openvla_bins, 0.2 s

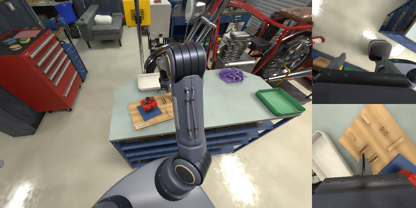R 81 -93 789, 17 54 82, -31 82 -48, 4. L -511 197 319, 0 63 78, 87 -39 31, 110. Base. Head -30 51. Camera 658, 0 -63 -78

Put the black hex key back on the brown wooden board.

166 140 134 126 152 188 0 128 128 128 128 128 128 255 128 128 128 128 128
